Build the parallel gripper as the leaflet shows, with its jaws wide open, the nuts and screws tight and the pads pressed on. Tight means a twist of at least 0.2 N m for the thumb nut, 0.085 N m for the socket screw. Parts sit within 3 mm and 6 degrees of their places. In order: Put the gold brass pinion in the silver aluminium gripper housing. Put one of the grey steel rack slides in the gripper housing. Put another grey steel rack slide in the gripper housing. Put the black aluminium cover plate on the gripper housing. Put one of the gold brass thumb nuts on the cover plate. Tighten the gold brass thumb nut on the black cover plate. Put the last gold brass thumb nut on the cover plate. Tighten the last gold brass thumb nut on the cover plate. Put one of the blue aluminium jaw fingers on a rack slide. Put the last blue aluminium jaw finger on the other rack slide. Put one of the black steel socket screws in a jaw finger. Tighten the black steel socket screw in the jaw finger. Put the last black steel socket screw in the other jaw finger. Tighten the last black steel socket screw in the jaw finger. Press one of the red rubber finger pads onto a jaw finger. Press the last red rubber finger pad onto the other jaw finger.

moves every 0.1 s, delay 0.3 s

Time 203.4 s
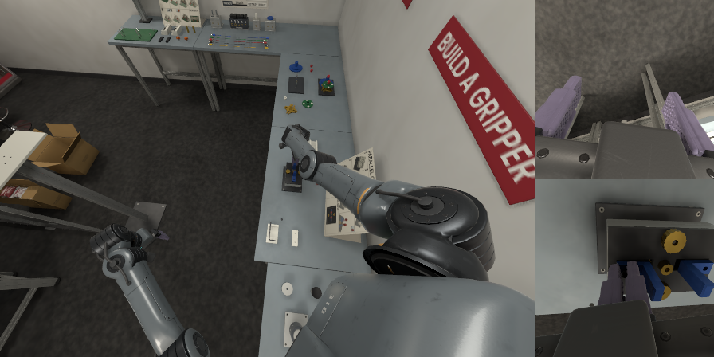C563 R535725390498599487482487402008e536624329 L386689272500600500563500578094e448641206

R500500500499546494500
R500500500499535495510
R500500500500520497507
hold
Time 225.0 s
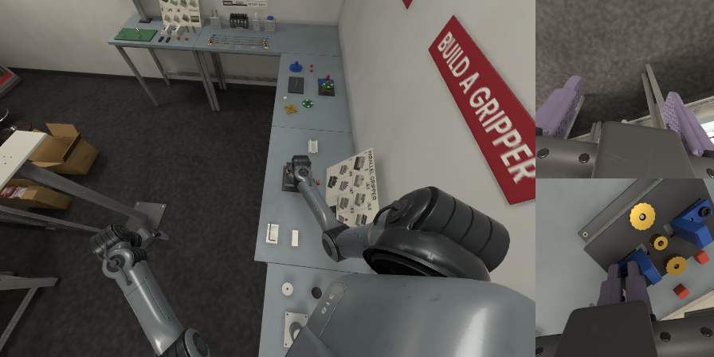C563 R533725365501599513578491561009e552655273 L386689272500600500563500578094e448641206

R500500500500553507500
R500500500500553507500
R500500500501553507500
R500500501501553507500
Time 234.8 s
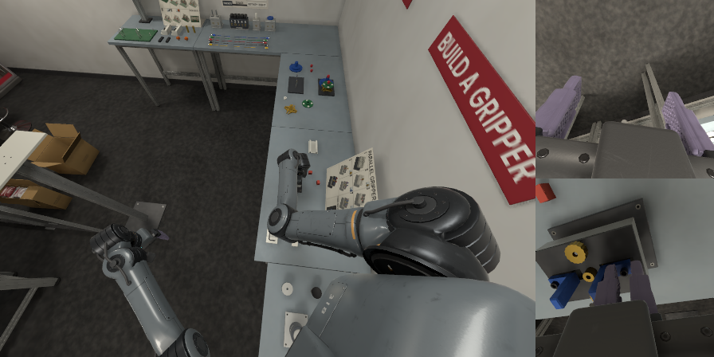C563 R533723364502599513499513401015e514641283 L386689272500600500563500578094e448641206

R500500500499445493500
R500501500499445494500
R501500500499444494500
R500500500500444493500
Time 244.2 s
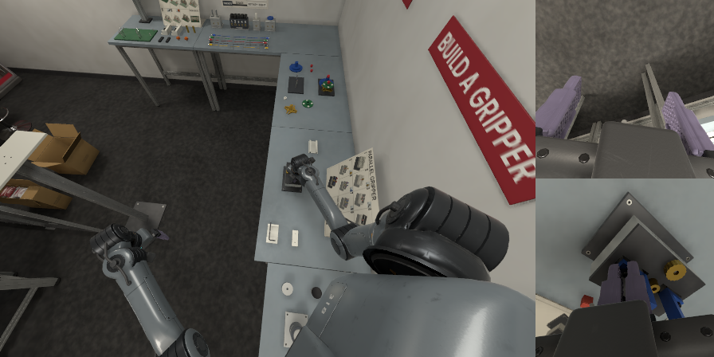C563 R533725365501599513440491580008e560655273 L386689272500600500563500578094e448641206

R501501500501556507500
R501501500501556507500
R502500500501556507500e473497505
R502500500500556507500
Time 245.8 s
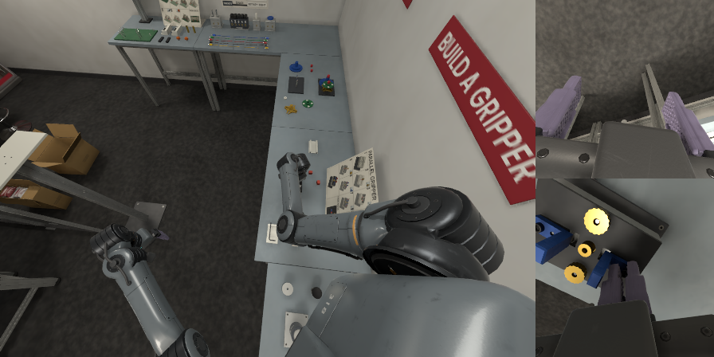C563 R533725365501599512534511407008e513640284 L386689272500600500563500578094e448641206

R503501500501556506500
R503501500501554506500
R503501500501546505500
R502501500501535504510
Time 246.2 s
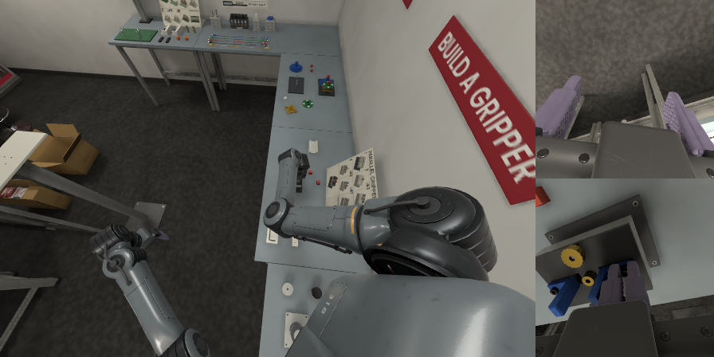C563 R533725365501599512442510419008e505632290 L386689272500600500563500578094e448641206

R502501500500520502507
hold
hold
hold
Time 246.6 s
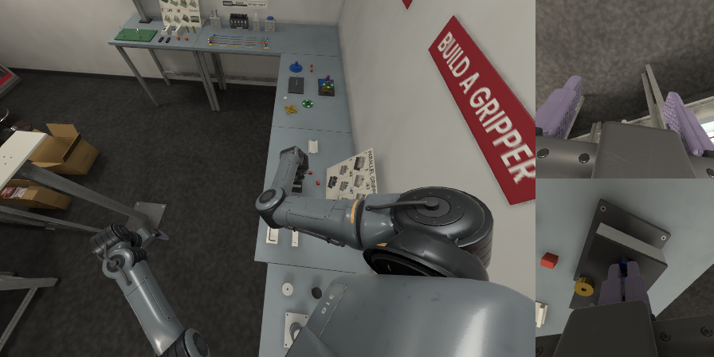C563 R533725365501599513409506459008e501626294 L386689272500600500563500578094e448641206

R500499502501499500500
R500498502501497500500
R500497499500487498500
R500495497500474496500
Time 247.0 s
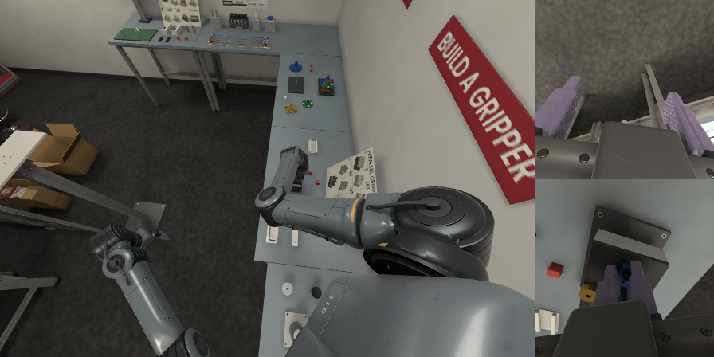C563 R533726365501599512408506461015e501626295 L386689272500600500563500578094e448641206

R500497498500460495500
R500499499499452494500
R500500500499449493500
R500500500499448494500
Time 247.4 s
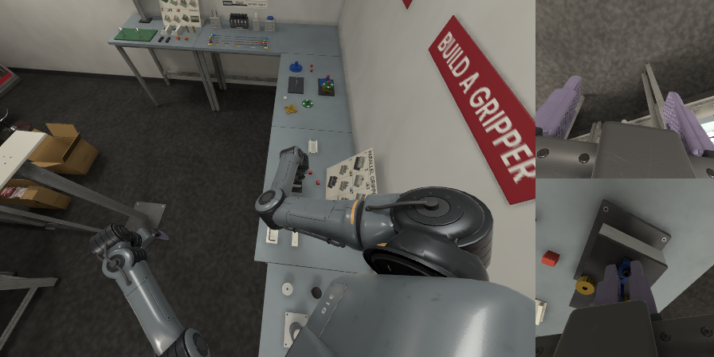C563 R533724364502599513429510430015e503630290 L386689272500600500563500578094e448641206

R500501499499448494500
R500501500499448493500
R499500500499448493500
R500500500500449494500
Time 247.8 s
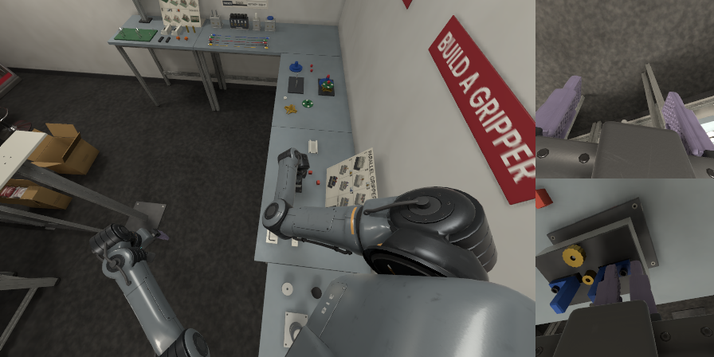C563 R533724364501599513491513401015e510637285 L386689272500600500563500578094e448641206

R501500500500448494500
R501500500499448494500
R500500501499448493500
R500501500499449493500
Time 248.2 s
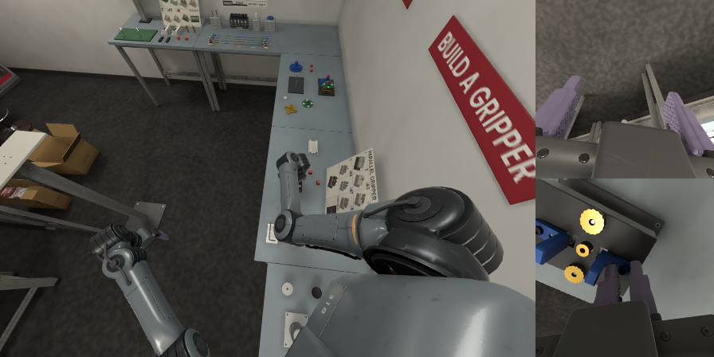C563 R533724364502599513565509425015e519644280 L386689272500600500563500578094e448641206

R500501499499449494500
R501500500499449494500
R500500501500448494500
R500500500499448494500
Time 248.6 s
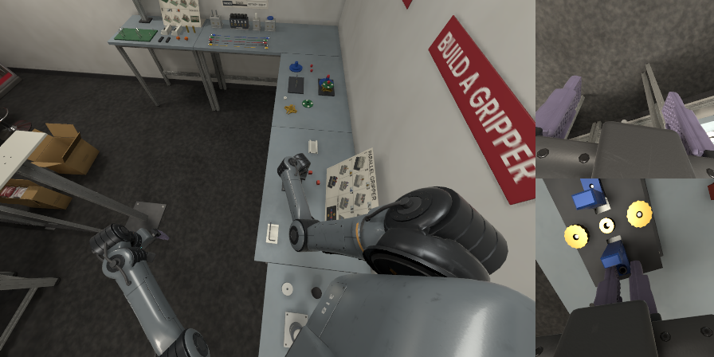C563 R533724364502599512600499494015e533650276 L386689272500600500563500578094e448641206

R500500501499448494500
R501500503500450494500
R500502502500458495500
R500504501500468497485
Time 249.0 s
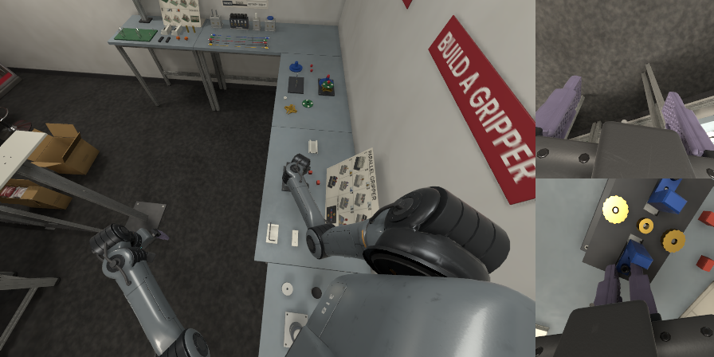C563 R533724364502599512566490575015e547654274 L386689272500600500563500578094e448641206

R499502501500482499500
R500500501
R500500501500500500500
hold
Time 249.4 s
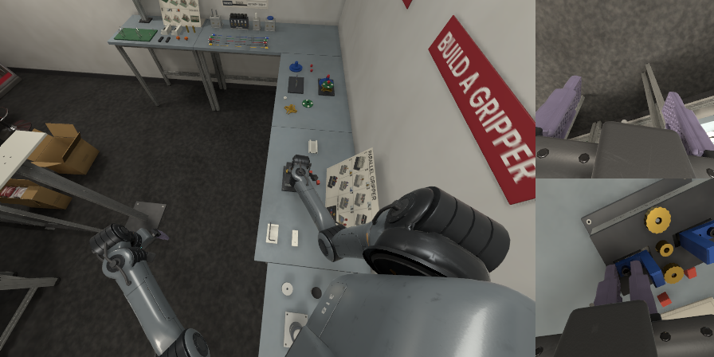C563 R533725365501599513523487597015e552655273 L386689272500600500563500578094e448641206

hold
hold
hold
R500500500500513501500e491499501
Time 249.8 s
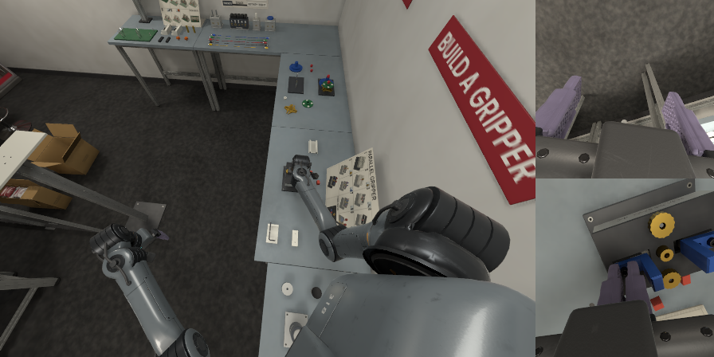C563 R533725365501599513521487597008e552655273 L386689272500600500563500578094e448641206

R499500500501528503500
R499500500501540505500
R499500500501548506500
R500500500501551507500
R500500501501552507500
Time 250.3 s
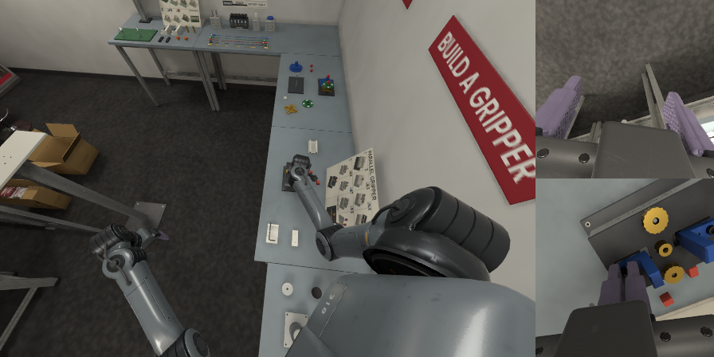C563 R533725365501599513548488587008e547654274 L386689272500600500563500578094e448641206

R500500501501552506500
R500500501500551506500e467488510
R500500501500551507500
R501500501501552507500
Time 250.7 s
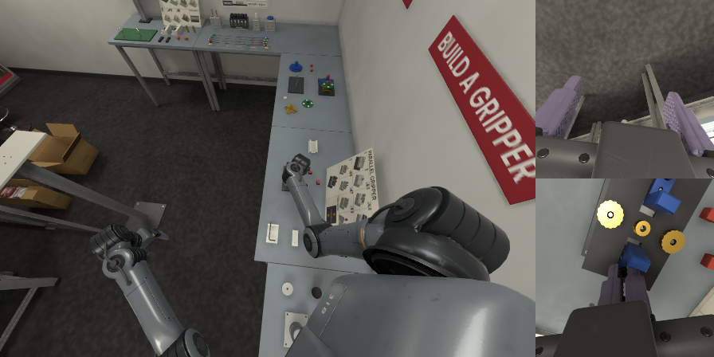C563 R533725365501599513596495527008e534651276 L386689272500600500563500578094e448641206

R501500500501552506500
R502500500501552506500
R502500500501551507500
R502500500501551507500
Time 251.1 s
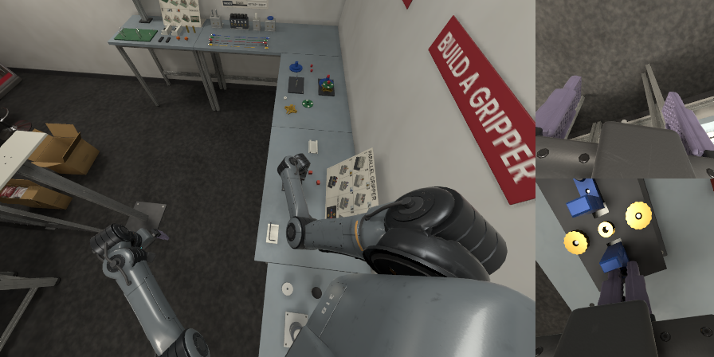C563 R533726365501599513586505450008e520645281 L386689272500600500563500578094e448641206

R502500500501552506500
R502500500501552506500
R502501499501552507500
R502501499501552507500
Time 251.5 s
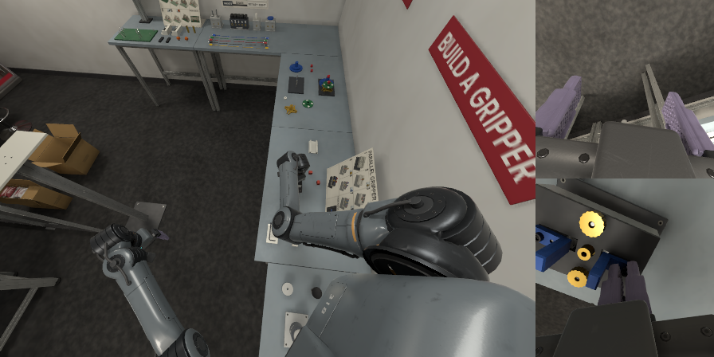C563 R533725365502599513515512402008e511638286 L386689272500600500563500578094e448641206

R502501499501552506500
R503500499501550506500
R503500499501543506500
R502500500500533504510
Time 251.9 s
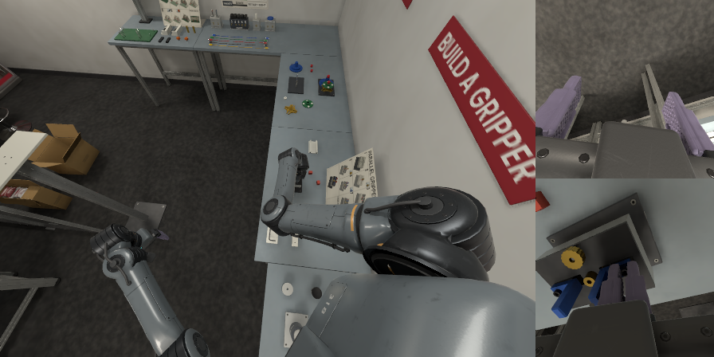C563 R533726365501599513439511421008e504630291 L386689272500600500563500578094e448641206

R502500500500519502507
hold
hold
hold
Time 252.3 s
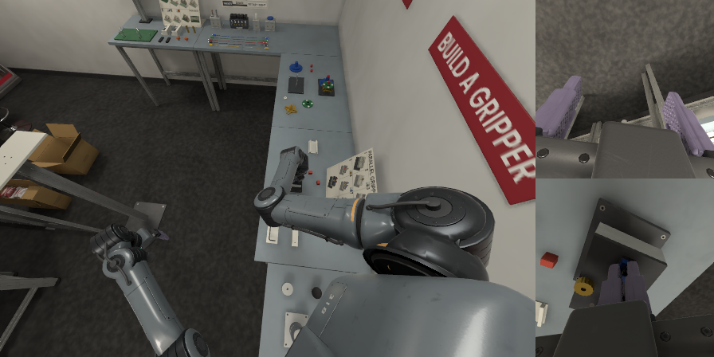C563 R533725365501599513408506461008e501625295 L386689272500600500563500578094e448641206

R500500501
R499499501500497500500
R500498499500486498500
R500496497500473496500
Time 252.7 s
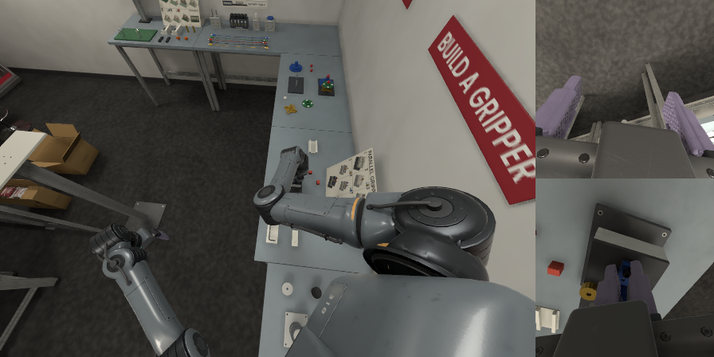C563 R533726365501599513408506461015e500625295 L386689272500600500563500578094e448641206

R499497497499460495500
R499499499499450493500
R500500500499447493500
R500501499499447493500
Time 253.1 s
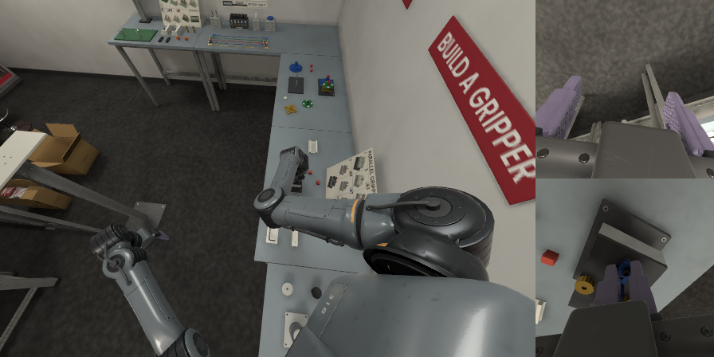C563 R533724364501599513430510429015e502629291 L386689272500600500563500578094e448641206

R501500501499447493500
R500501500499446493500
R500500500499446494500
R500500499499447494500
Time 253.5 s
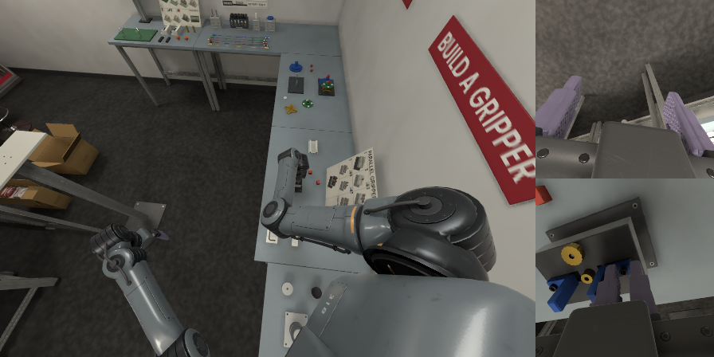C563 R533724364502599513494513401015e509636286 L386689272500600500563500578094e448641206

R500500500499447493500
R500501500499447493500
R500501500499447493500
R501500501500446494500
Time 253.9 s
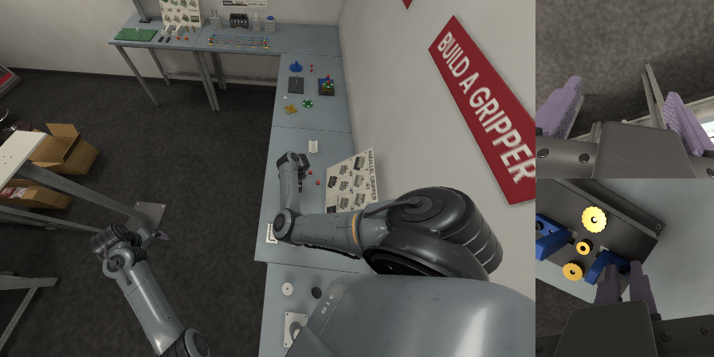C563 R533724364502599513570508429015e518644281 L386689272500600500563500578094e448641206

R500500500499446494500
R500500500499447493500
R500500500499447493500
R500500500499447494500
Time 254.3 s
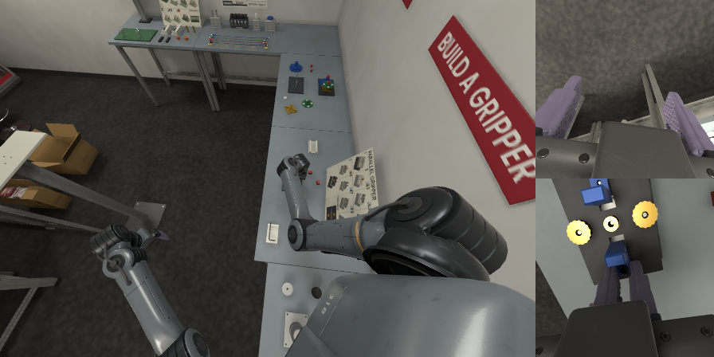C563 R533724364502599513599497513015e532650276 L386689272500600500563500578094e448641206

R500500500499447494500
R500500500500447494500e523504493
R500500500500447494500
R500500501499447494500
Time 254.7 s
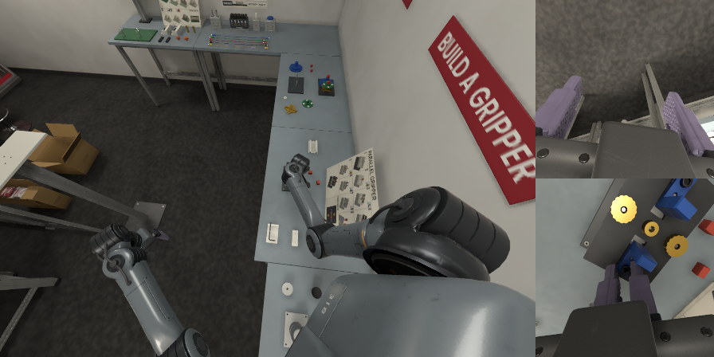C563 R533725364502599512565489575015e546654274 L386689272500600500563500578094e448641206

R501499501499447494500
R500499501500447494500
R500500500500447494500
R500500500499447493500e512500502
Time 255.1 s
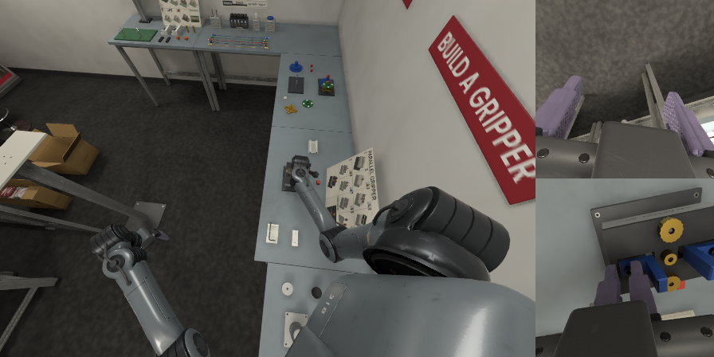C563 R533725364502599512488488599015e556655272 L386689272500600500563500578094e448641206

R500500500499447493500
R499500500499447494500
R501500501499447494500
R501500503499449494500
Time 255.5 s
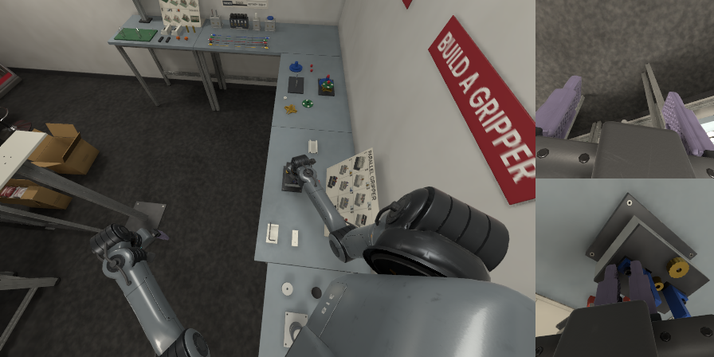C563 R533724364502599513413496550015e563655273 L386689272500600500563500578094e448641206

R500502503499456495500
R500504502499466496485e513496515
R500503500499481498500e510497511
hold
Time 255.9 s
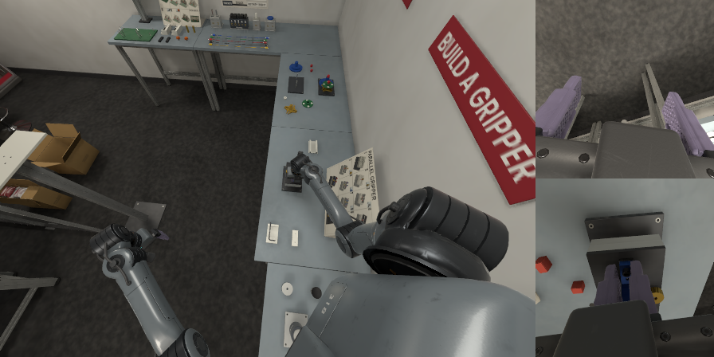C563 R533725365502599513403505476015e568654278 L386689272500600500563500578094e448641206

hold
hold
hold
hold
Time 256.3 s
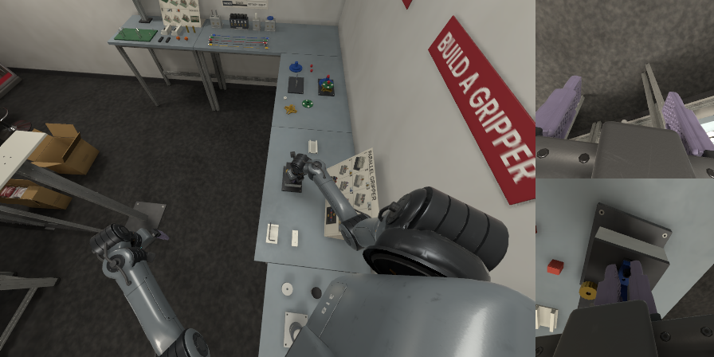C563 R533725365501599513409506460008e571653281 L386689272500600500563500578094e448641206

hold
R500500501501514501500
R500500501501528503500
R500500501501540505500
R500500500501548506500
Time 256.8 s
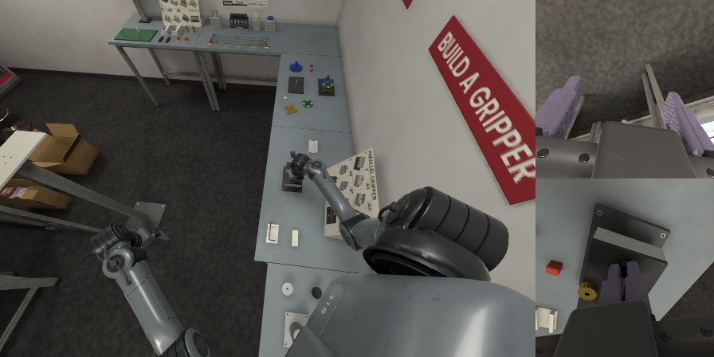C563 R533725365502599513405506468008e570653280 L386689272500600500563500578094e448641206

R500500500501551507500
R500500500501552507500
R500501500501552507500e483502491
R500501500501552507500
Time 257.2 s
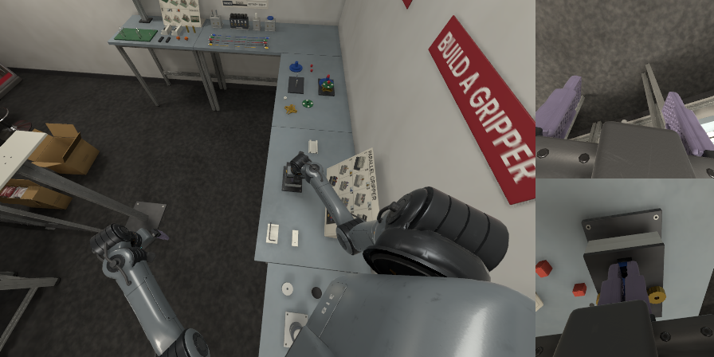C563 R533725365502599513403498526008e565654276 L386689272500600500563500578094e448641206

R501501499501552506500
R501501499501552506500
R500501499501552507500
R500501499501552507500e478498501
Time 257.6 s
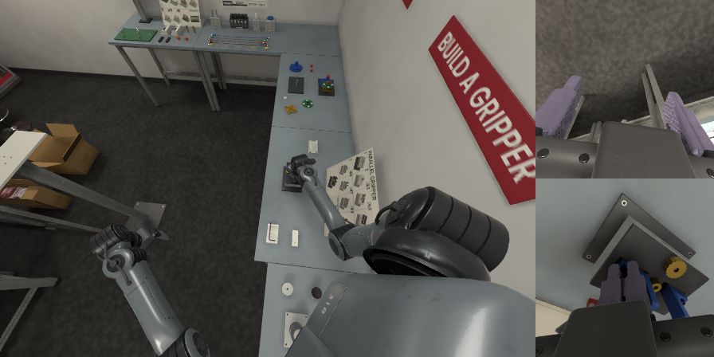C563 R533725365501599513452489587009e558655273 L386689272500600500563500578094e448641206

R500501500501552506500
R499501500500552506500
R500501500496552506500
R500501501491550505500
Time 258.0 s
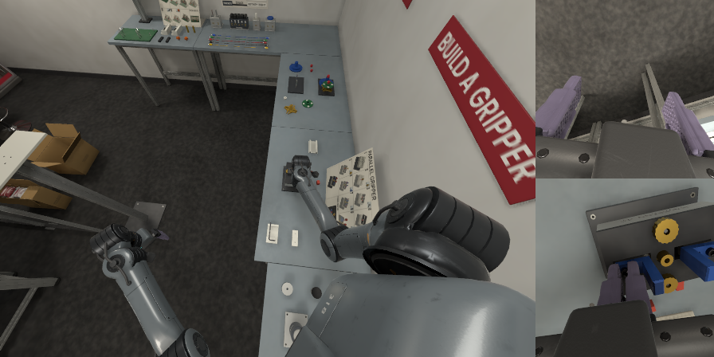C563 R533725365501599513530487595008e550654273 L386689272500600500563500578094e448640206

R500501501491543503500
R500501501494533502500
R500501501497518501500e490496512
R500501501499506500500
